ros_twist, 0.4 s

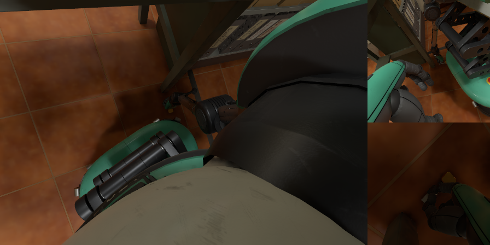R 301 -335 55, 67 -11 -73, -72 12 -68, 0, tips 33 78 94, 29 110 121, 5 40 64, -9 38 59, -22 37 54. L 309 260 683, -18 0 -98, 2 100 0, 49, tips 15 -15 124, 24 -79 125, 7 -79 125, -10 -40 66, -21 -39 59. Base. Head -40 62. Camera 246 -41 949, -14 -30 -94, -55 -77 33

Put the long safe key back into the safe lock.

right_twist: {linear: {x: 0.033, y: -0.022, z: -0.003}, angular: {x: 0.00, y: 0.00, z: 0.00}}
right_gripper: {position: 0.000}
right_thumb: {thumb_x: 0.000, thumb_y: 0.000, thumb_z: 0.000}
right_index: {index_x: 0.000, index_y: 0.000, index_z: 0.000}
right_middle: {middle_x: 0.000, middle_y: 0.000, middle_z: 0.000}
right_ring: {ring_x: 0.000, ring_y: 0.000, ring_z: 0.000}
right_little: {little_x: 0.000, little_y: 0.000, little_z: 0.000}
left_twist: {linear: {x: 0.000, y: 0.000, z: 0.000}, angular: {x: 0.00, y: 0.00, z: 0.00}}
left_gripper: {position: 0.049}
left_thumb: {thumb_x: 0.000, thumb_y: 0.000, thumb_z: 0.000}
left_index: {index_x: 0.000, index_y: 0.000, index_z: 0.000}
left_middle: {middle_x: 0.000, middle_y: 0.000, middle_z: 0.000}
left_ring: {ring_x: 0.000, ring_y: 0.000, ring_z: 0.000}
left_little: {little_x: 0.000, little_y: 0.000, little_z: 0.000}
cmd_vel: {linear: {x: 0.000, y: 0.000}, angular: {z: 0.000}}
head: {pan: 0.00, tilt: 0.00}
